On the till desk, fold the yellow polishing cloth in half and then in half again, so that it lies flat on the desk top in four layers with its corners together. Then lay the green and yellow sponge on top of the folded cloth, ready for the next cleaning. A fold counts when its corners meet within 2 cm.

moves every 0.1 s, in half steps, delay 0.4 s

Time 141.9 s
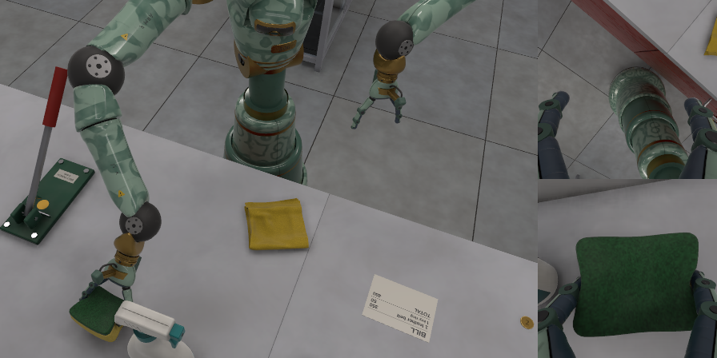C553 R440688321464567435413500549070t500468597i500548597e436623396 L562661408501598479403496478083t500547597i500453597e607591450

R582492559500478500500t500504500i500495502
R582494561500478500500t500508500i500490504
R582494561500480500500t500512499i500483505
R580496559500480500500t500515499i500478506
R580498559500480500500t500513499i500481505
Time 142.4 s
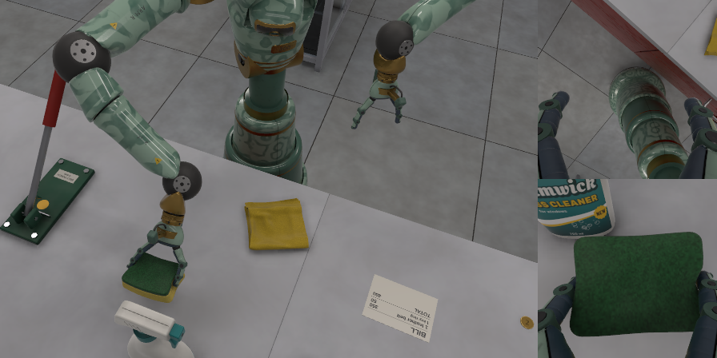C553 R461684336476566429405500532078t500464597i500553595e431619398 L562662408501598479403496478083t500547597i500453597e607591451

R582500559500480500500t500507500i500489503
R582500559500480500500t500502500i500495501
R580502559500482500500t500501500i500499500
R580506559500482500500t500501500i500499500
R580514557500484500500t500502500i500499501e567524478
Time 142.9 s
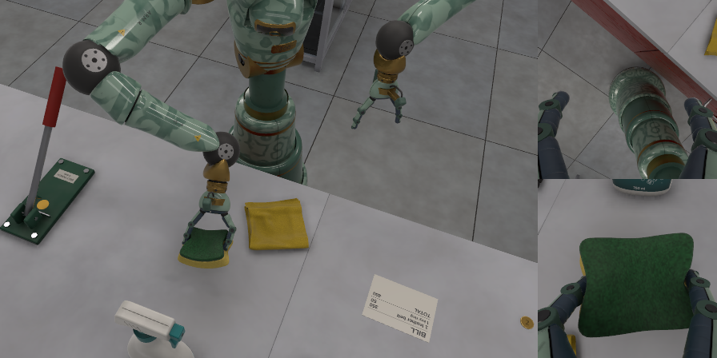C553 R483684352490567426401500513062t500471597i500544598e435621396 L562662408501598479403496478083t500547597i500453597e607591451

R576524557500490500500t500502500i500498501
R561528546500494500500t500502500i500498501
R542528533
R521518517
Rt500505500i500493503
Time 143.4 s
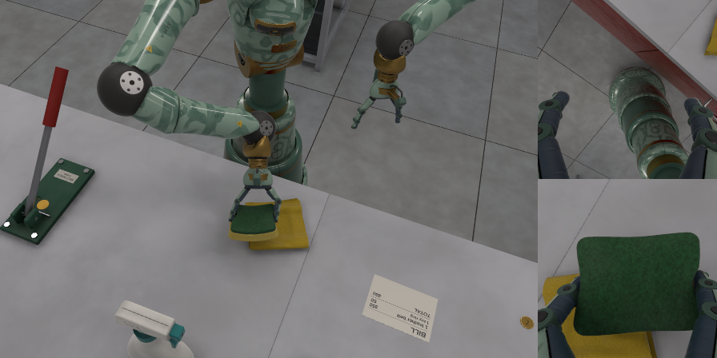C553 R505686367502567425400500498074t500466597i500551596e448627390 L562661408501598479403496478083t500547597i500453597e607590450

R500498502t500510500i500486505
Rt500514499i500479506
Rt500514499i500479505
Rt500510499i500484504
Rt500505500i500492502
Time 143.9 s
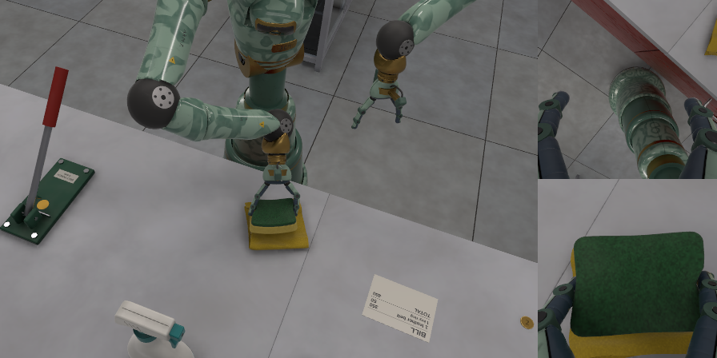C553 R513691372503567426400500496077t500465597i500553595e458633389 L562662408501598479403496478083t500547597i500453597e607590450

R496500500t500502500i500497501
Rt500501500i500499501
Rt500501499i500499500
R500498502t500502500i500499501
Rt500502500i500498501
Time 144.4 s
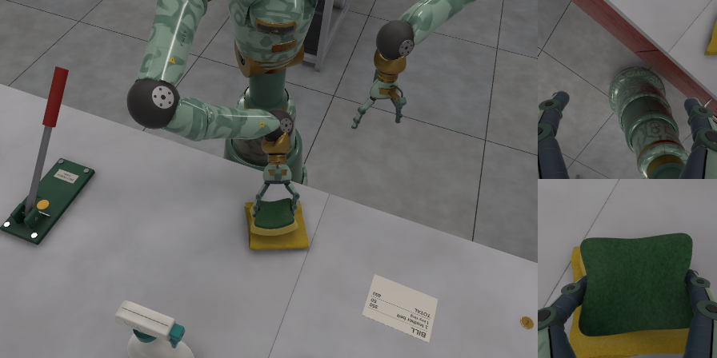C553 R513691372503567426400500496064t500470597i500545598e458633389 L562662408501598479403496478083t500547597i500453597e607590450

Ri500497501
R500500502t500503500
R500512502i500496501
R498526502i500495502
R498526502t500509500i500488504
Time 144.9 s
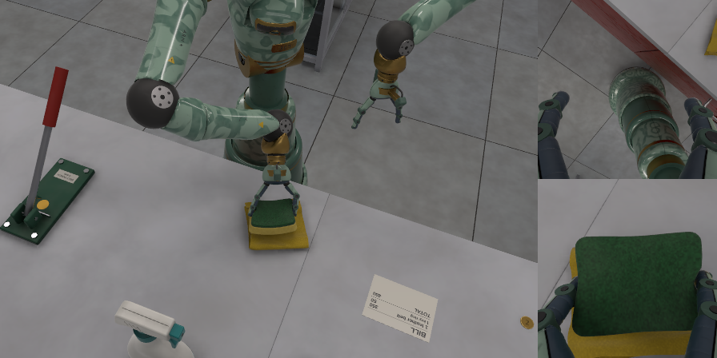C553 R513691372503567426400500496077t500465596i500553595e458633389 L562662408501598479403496478083t500547597i500453597e607590450

R498518502t500511500i500484505
Rt500502501i500490504
Rt500484499i500502499
R500500502t500475494i500509495
Rt500478492i500509494
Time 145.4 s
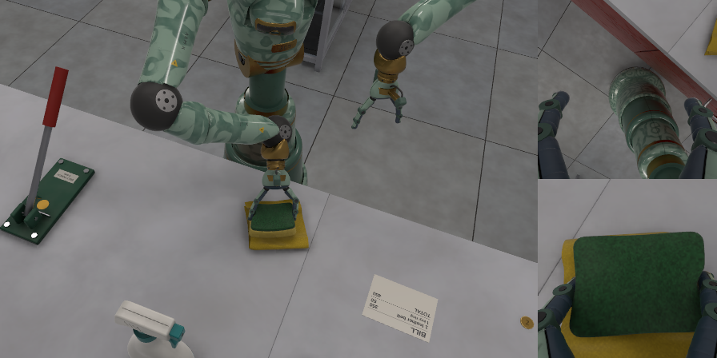C553 R513696372503567426400500496075t500466596i500552595e459635390 L562662408501598479403496478083t500547597i500453597e607590450

Rt500484491i500508494
Rt500494496i500505497
Rt500499500i500502499
Rt500502502i500500501
hold
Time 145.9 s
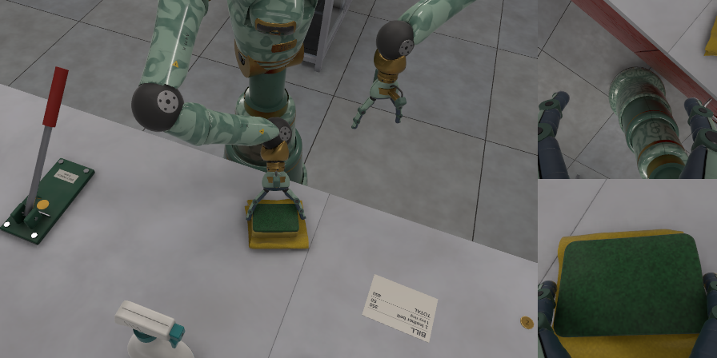C553 R513697372503567426400500496083t500442591i500558591e459635390 L562662408501598479403496478083t500547597i500453597e607590450

Ri500499501
hold
hold
hold
R499480514t500497498i500503498
R496462524
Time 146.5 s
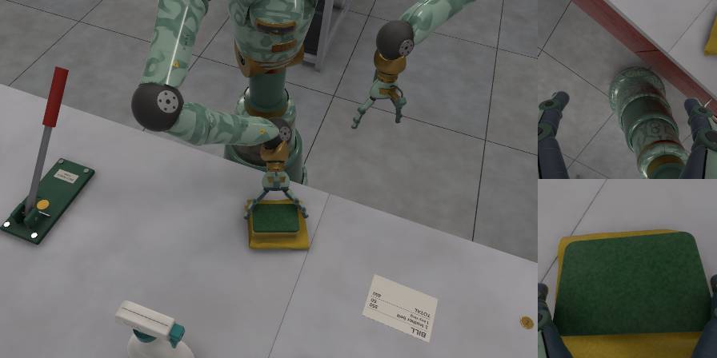C553 R513697372503567426400500496083t500440590i500560590e459635390 L562662408501598479403496478083t500547597i500453597e607590450

R487444523
R481432513t500499499
R474428498
R467430482
R462434474
R464436474
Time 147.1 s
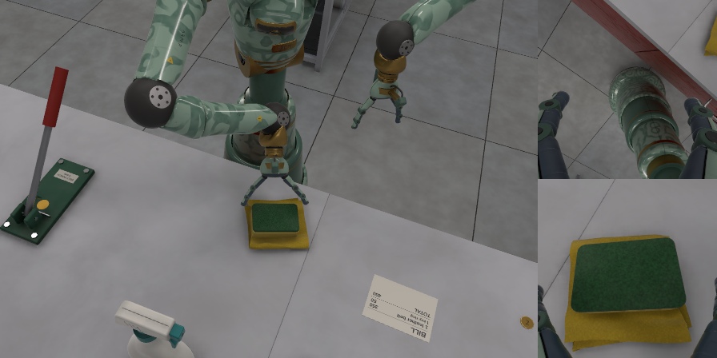C553 R511688376503567426400500496083t500437588i500563589e457633390 L562662408501598479403496478083t500547597i500453597e607590450

R466442476
R473452480
R485470489
hold
hold
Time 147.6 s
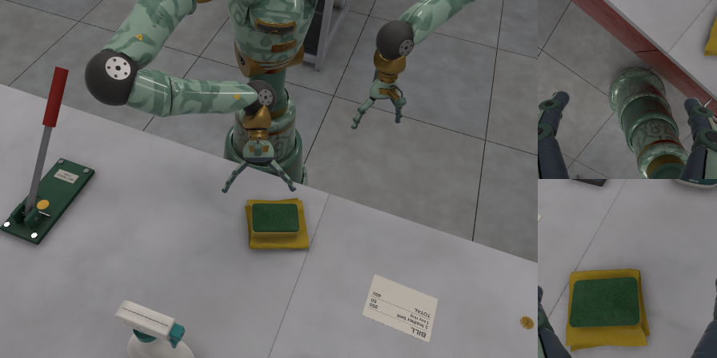C553 R502670370503567426400500496083t500437588i500563588e444621390 L562662408501598479403496478083t500547597i500453597e607590450

hold
R498498502
hold
hold
hold
hold
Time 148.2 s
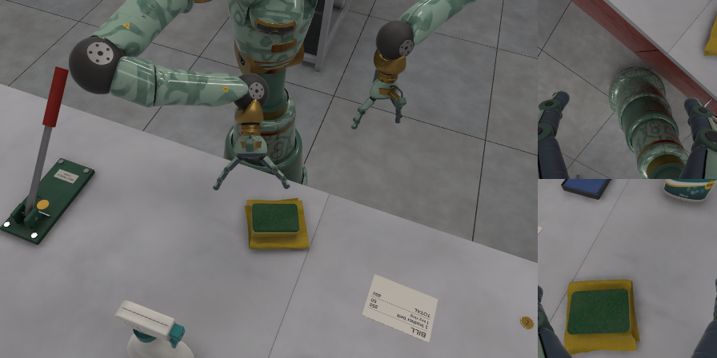C553 R500665368503567426400500496083t500437588i500563588e439617392 L562662408501598479403496478083t500547597i500453597e607590450

hold
hold
hold
hold
hold
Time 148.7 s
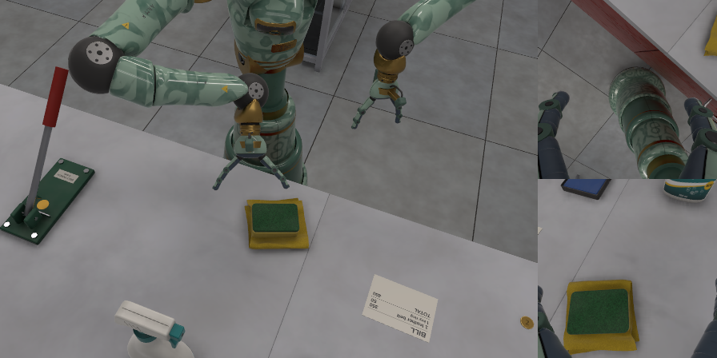C553 R500665368503567426400500496083t500437588i500563588e439616393 L562662408501598479403496478083t500547597i500453597e607590450

hold
hold
hold
hold
hold
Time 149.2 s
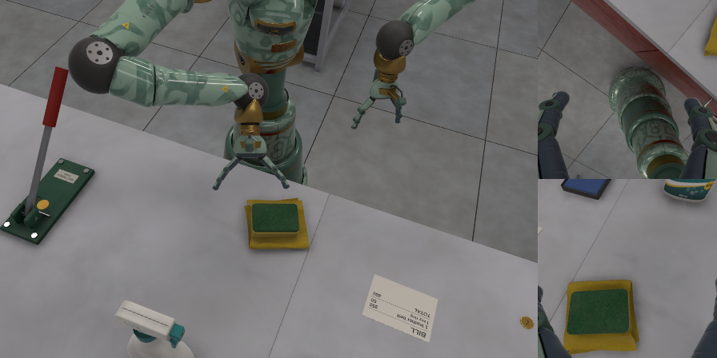C553 R500665368503567426400500496083t500437588i500563588e439616393 L562662408501598479403496478083t500547597i500453597e607590450

done
